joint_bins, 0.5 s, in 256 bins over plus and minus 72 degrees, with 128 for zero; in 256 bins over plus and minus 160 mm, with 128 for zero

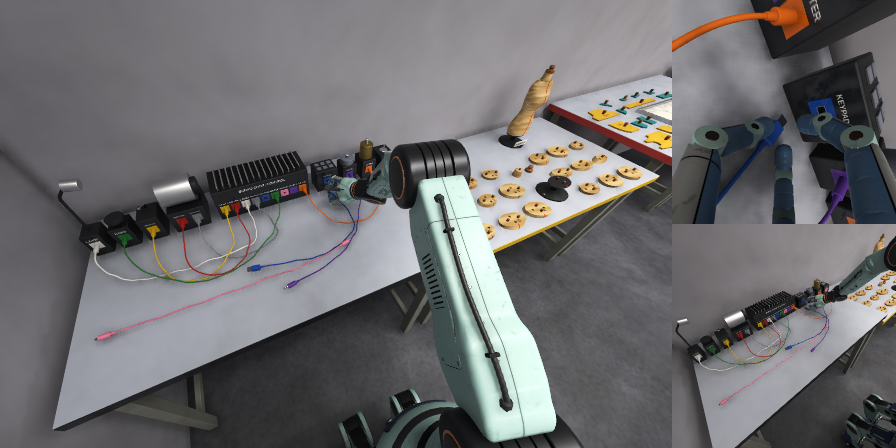R joints 14 53 79 -67 -28 107, 742 -82 30, 77 24 -59, 54 -74 41, 26, tips 0 -19 146, 20 11 147, -18 10 146. Torso joints 255. Base. Camera 47 181 681, 62 -24 -75, -37 -93 0

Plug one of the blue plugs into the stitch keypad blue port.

129 131 124 122 126 133 48 128 128 128 128 128 128 128 128 128 128 128 128 128
